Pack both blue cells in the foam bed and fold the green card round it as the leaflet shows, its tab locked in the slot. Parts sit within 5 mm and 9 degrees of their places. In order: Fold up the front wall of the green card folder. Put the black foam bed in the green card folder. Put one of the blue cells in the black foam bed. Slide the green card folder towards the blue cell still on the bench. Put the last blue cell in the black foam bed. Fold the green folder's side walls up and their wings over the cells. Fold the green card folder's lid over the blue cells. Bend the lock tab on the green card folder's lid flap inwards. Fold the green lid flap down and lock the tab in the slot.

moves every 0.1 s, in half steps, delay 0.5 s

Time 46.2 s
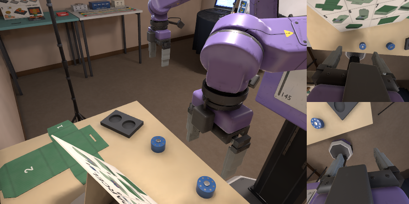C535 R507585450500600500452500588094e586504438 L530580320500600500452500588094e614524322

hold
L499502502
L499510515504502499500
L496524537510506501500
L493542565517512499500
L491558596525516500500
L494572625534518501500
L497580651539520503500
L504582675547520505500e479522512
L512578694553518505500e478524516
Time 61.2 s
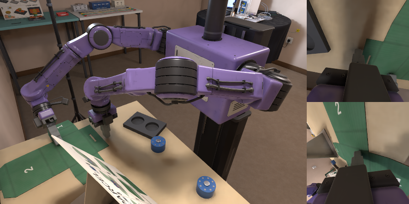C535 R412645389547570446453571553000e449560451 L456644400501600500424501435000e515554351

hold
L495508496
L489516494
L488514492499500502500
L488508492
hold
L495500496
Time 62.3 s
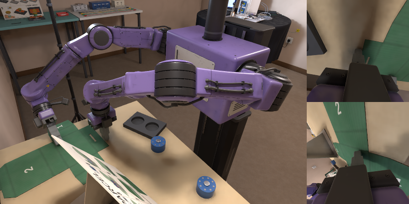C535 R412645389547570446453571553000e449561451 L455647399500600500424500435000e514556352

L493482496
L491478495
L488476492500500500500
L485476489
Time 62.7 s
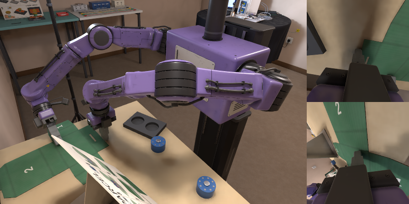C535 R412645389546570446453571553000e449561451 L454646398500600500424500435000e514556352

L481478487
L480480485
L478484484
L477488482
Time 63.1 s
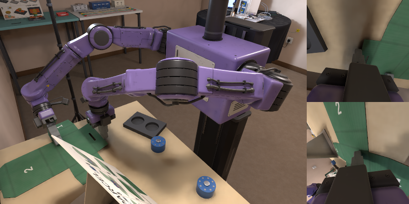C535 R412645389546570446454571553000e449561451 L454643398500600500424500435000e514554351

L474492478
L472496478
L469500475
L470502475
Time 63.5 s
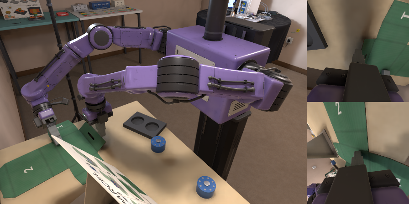C535 R412645389546570446453571553000e449561451 L452639396501600500424501435000e515553351

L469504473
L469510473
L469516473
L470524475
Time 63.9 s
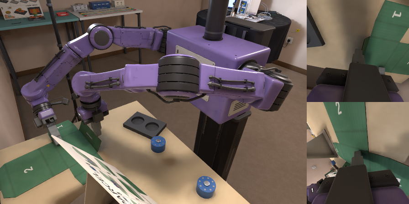C535 R412645389546570446453571553000e449561451 L449636393500600500424500435000e515553351

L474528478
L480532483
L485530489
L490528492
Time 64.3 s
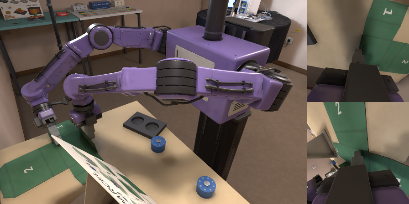C535 R412645389546570446453571553000e449561451 L443637389500600500424500435000e514556352

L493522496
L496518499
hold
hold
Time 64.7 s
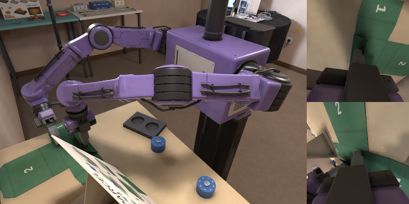C535 R412645389546570446454571553000e449560451 L439641385500600500424500435000e512560354

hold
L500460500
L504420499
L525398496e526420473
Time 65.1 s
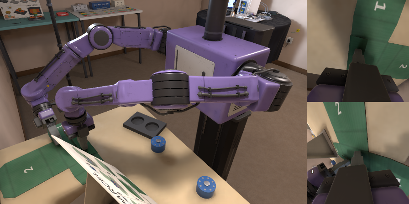C535 R412645389546570446454571553000e449560451 L438645384500600500424500435000e512564355

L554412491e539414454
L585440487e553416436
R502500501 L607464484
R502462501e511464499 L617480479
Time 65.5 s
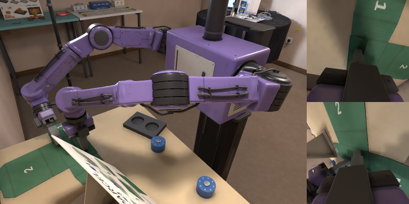C535 R412645389546570446454571553000e449560451 L438644384500600500424500435000e512563355

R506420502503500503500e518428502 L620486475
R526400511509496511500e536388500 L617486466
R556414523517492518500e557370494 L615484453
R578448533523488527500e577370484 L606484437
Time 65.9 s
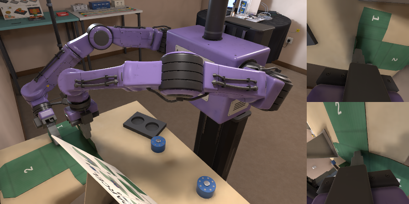C535 R412645389546570446454571553000e449561451 L446628383499600500424499435000e518549347

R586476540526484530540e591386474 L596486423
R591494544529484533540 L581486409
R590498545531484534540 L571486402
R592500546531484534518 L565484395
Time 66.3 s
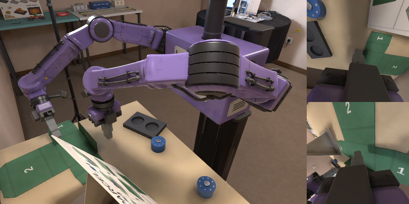C535 R413634390545572448452569554000e452550451 L466625378499600500424499435000e531539334

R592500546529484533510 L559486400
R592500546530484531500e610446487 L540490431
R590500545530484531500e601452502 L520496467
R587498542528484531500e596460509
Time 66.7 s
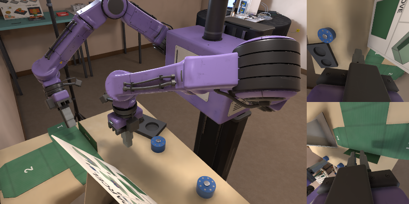C535 R426628395536584460439554558015e467528447 L482623368499600500424499435000e547534322

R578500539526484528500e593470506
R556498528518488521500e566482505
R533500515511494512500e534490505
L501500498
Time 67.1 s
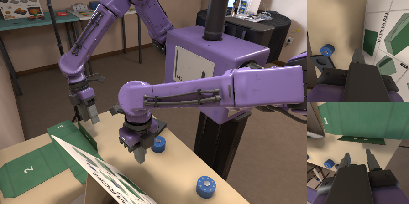C535 R445627403518597481423526559050e488516442 L493620348499600501424500435000e564535313

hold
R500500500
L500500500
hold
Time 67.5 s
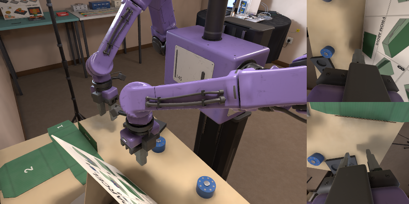C535 R459627410501600498416502554050e504510443 L494620348500600500424500435000e565535313

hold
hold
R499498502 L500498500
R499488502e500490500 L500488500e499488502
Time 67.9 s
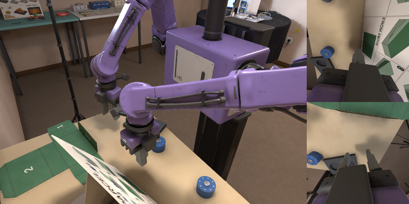C535 R460627411500600500415500553050e505509444 L494620347500600500424500435000e565535313

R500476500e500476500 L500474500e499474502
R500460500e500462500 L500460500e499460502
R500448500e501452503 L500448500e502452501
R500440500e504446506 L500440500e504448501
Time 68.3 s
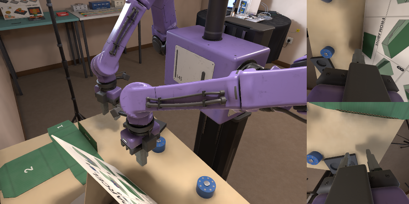C535 R460627410500600500415500553050e506509444 L494620347500600500424500435000e565535313

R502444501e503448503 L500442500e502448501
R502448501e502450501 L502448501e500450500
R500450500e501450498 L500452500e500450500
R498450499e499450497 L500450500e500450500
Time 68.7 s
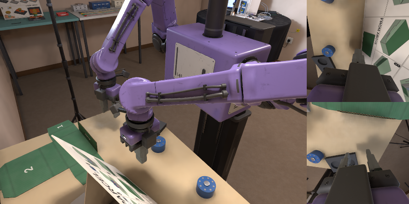C535 R460623410500600500415500553050e506506444 L494616347500600500424500435000e565531314

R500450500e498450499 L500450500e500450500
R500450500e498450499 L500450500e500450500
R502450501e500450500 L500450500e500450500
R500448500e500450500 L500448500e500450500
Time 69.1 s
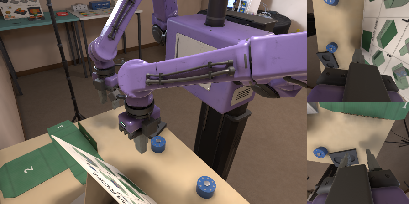C535 R461613410500600500415500553050e506496445 L494606347500600500424500435000e565521314

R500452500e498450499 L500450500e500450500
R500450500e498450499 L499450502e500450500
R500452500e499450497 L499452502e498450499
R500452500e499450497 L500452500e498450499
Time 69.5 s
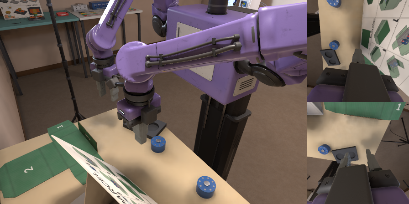C535 R460604410500600500415500553050e506487444 L494596347500600500424500435000e565512314

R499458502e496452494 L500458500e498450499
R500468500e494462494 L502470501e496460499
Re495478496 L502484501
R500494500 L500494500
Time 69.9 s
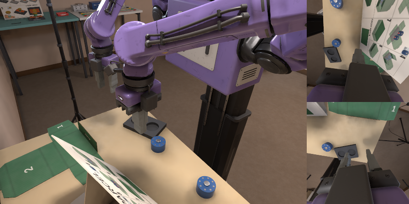C535 R460595410500600500415500553050e506478444 L494587347500600500424500435000e565503314

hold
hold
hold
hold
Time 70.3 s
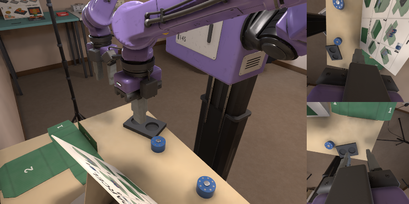C535 R460587410500600500415500553050e506470444 L494580347500600500424500435000e565495313

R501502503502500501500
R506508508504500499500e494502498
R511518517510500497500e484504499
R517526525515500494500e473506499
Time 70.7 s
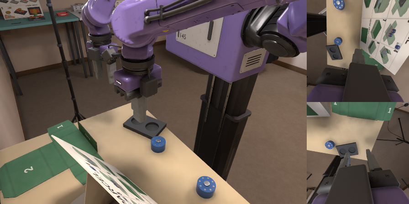C535 R460586410500600500415500553050e505469444 L494579347500600500424500435000e565494313

R520536534518500496500e463510496
R524544542523500495500e456512493
R526550547525500496500e448518493
R528552549526498498500e443522493
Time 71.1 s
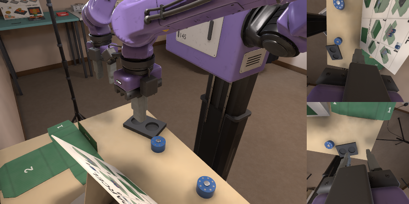C535 R460587411499600500415499553050e505469443 L494579347500600500424500435000e565494313

R529556550527496501500e436528495
R530558548524494504500e432534496
R528560541520494505500e427540496
R527560532513492506500e427544496
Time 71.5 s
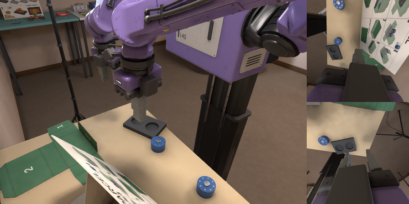C535 R464593416503599511415496553050e499470443 L494579347500600500424500435000e565494313

R529562520506492508500e427550498
R533562509499492508500e429554499
R535560497491494508500e432558502
R539558486485496506500e437560504
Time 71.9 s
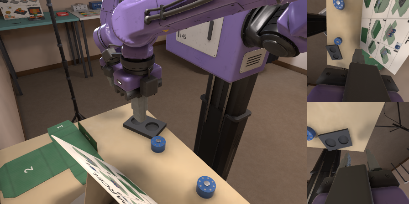C535 R469602424503597526415489551050e488475442 L494579347500600500424500435000e565494313

R542554476480498504500e442560508
R546548469477500501500e446560509
R548542465473502499500e452556511
R548536465472506497500e458552511
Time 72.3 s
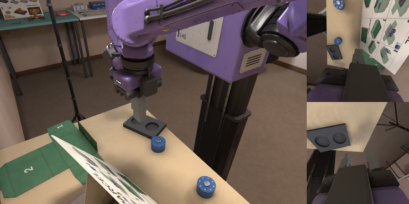C535 R475614430497594533413482545050e475484441 L494579347500600500424500435000e565494313

R545528467474506495500e466548512
R541520467477506494500e473540512
R535516472481506494500e478534509
R528510480485506495500e482526509
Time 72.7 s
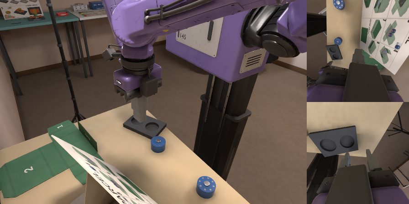C535 R482625426494597523412484545050e464495442 L494579347500600500424500435000e565494313

R519506487489504494500e489516507
Re494508504
hold
hold
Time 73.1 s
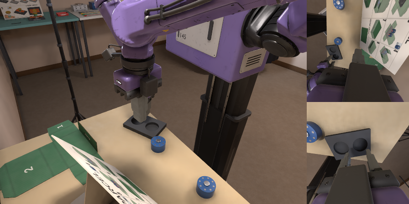C535 R490630420497600508414494550050e457504444 L494579347500600500424500435000e565494313

hold
R499516497
R499534497
R498546499
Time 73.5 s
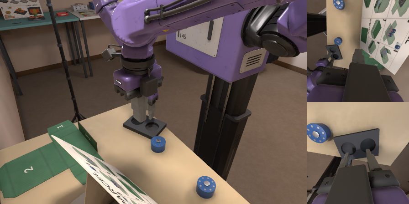C535 R494632417500600500415500553050e455508445 L494579347500600500424500435000e565494313

R498548499499500502500
R498546499
R498544499
R498530499
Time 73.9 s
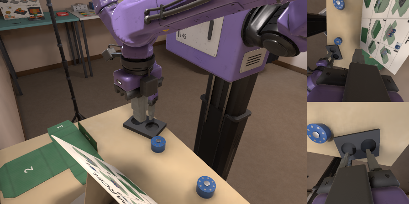C535 R494633417500600500415500553050e455508445 L494579347500600500424500435000e565494313

hold
hold
R502500501500500500461
hold
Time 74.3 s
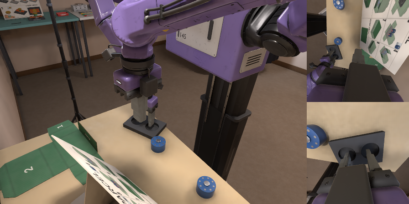C535 R493642417500600500415500553050e454516442 L494579347500600500424500435000e565493313

hold
hold
hold
R500500500500500500494
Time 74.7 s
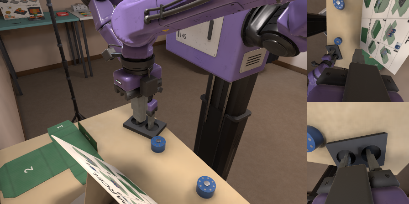C535 R493645416500600500415500553048e454520441 L494579347500600500424500435000e565493313

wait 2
R498458499
R492420497500502500500e505424529
R469408485500504500500e507410541
R443426474500508500500e503430547
R418456462500512500500e495460545
R402480454500514500500e486492540
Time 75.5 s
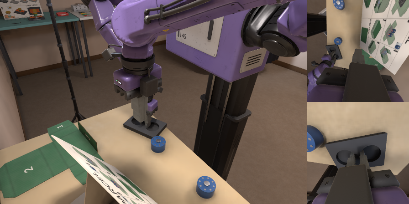C535 R493645417500600500415500553016e454520440 L494579347500600500424500435000e565494313

R392496451502514501500e480514533
R390500450500514500500e477526530
R392500451500514500500e480530523
R392500451499514502500e482532515
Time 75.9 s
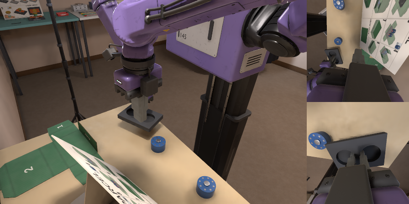C535 R487630414500600500417500555016e455507447 L494579347500600500424500435000e565494313

R392502451499514502500e485538508
R392502451499514502500
R392504451500514500500
R393502449500514500500
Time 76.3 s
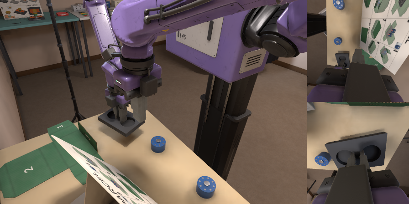C535 R468629405500600500422500562016e452507453 L494579347500600500424500435000e565494313

R400502453499514502500e496546486
R411500457497512501500
R436502470497508501500
R460500482499506502500
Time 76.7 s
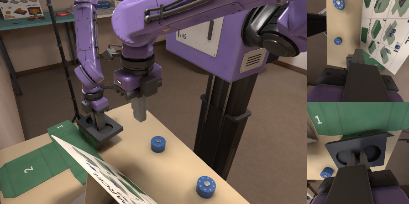C535 R448629396500600500428500569016e449514456 L494579347500600500424500435000e565494313

R482500492
hold
hold
hold
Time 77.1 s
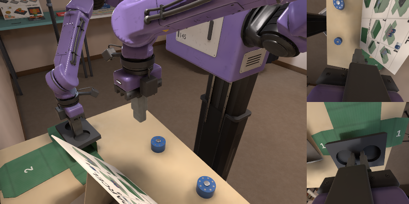C535 R431630388500600500434500575016e448522453 L494579347500600500424500435000e565494313

R495524496498500499500
R489548494
R491566495
R496564499
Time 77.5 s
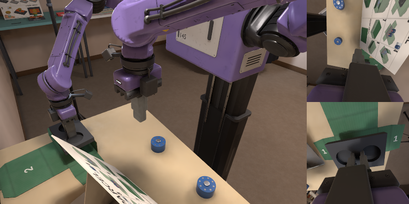C535 R427630387500600500435499576016e448525451 L494579347500600500424500435000e565494313

R502552501
R504536501
R502520501
hold
hold
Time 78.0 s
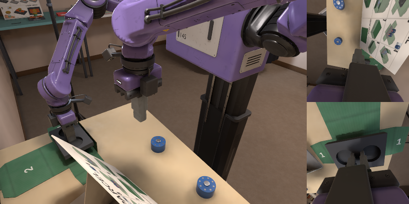C535 R426636386500600500435500576016e449530449 L494579347500600500424500435000e565494313

hold
R499502502500500500530
hold
hold
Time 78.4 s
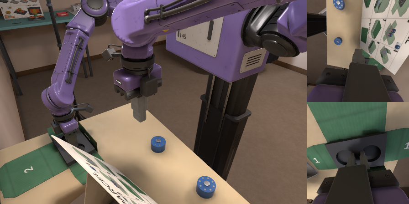C535 R426644386500600500435500576016e450536447 L494579347500600500424500435000e565494313

hold
hold
hold
R503452499e490470518
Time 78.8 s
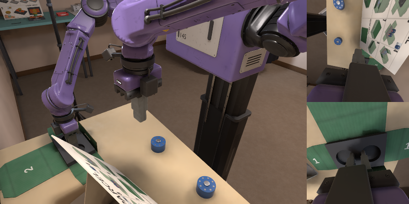C535 R426644386500600500435500576037e450536447 L494579347500600500424500435000e565494313

R509410499
R540400499
R579426504
R613460503501498498500
R626482503501498498524e516450484
R635496501e522458474
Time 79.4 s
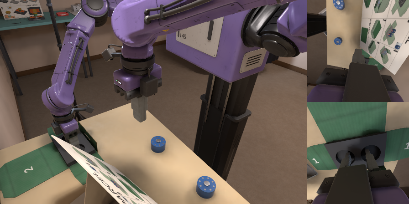C535 R426643387500600500435500576046e449535447 L494579347500600500424500435000e565494313

R634500503501498498508e527462465
R634500503e534464455
R634500503e541466448
R634500503e546470444
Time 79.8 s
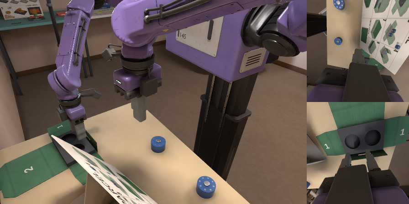C535 R437628386499600499435500576046e449520450 L494579347500600500424500435000e565494313

R634500503e552474441
R634500503500498500500e557478439
R632504503500498500505e564484437
R626512503e564498437
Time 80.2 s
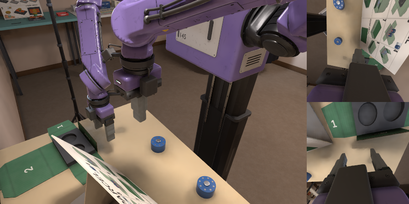C535 R461628386500600499434500575075e454512444 L494579347500600500424500435000e565494313

R613524504501498498497e545520448
R580520502e519530468
R544512502501500498500e500528487
R515504501
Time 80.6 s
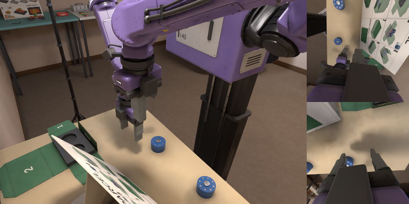C535 R485628386500600499434500575075e463507434 L494579347500600500424500435000e565494313

hold
R500500500
hold
hold
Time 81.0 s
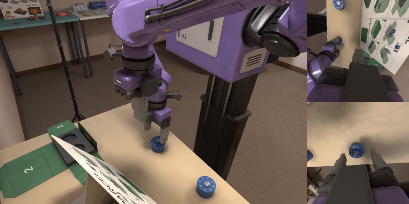C535 R506631387500600500433500574077e472509424 L494579347500600500424500435000e565494313

hold
hold
R498520499e492526497
R498542499e482552498
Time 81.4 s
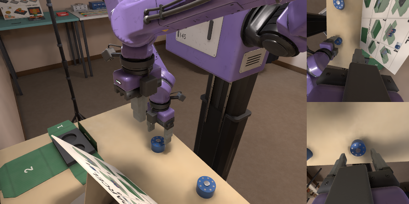C535 R507632387500600500433500574077e471511424 L494579347500600500424500435000e565494313

R496558499e477568499
R496558499e478568501
R496540499e484550503
R500518500499500502500
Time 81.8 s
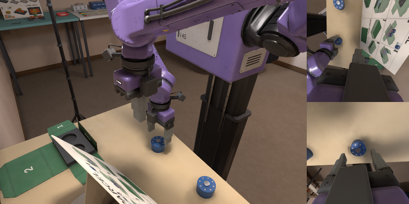C535 R507632386500600500433500574077e471511424 L494579347500600500424500435000e565494313

R500504500
R503500499500500500474
R500500500500500500500
hold
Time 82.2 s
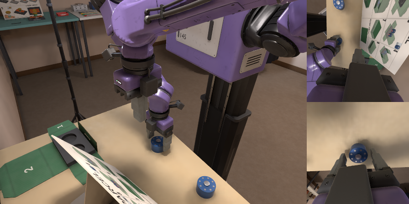C535 R507642386500600500433500574077e468521423 L494579347500600500424500435000e565494313

hold
hold
R500500500500500500493
hold
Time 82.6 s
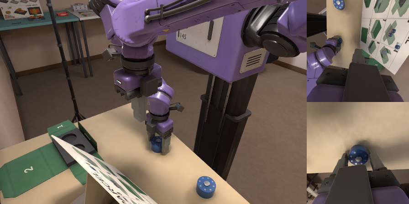C535 R507643386500600500433500574055e467524423 L494579347500600500424500435000e565494313

hold
R498458499
R490420499e484442528
R461410495500504500500e472436545
R430430495500508500500e459456558
R401460492500512500500e454480560
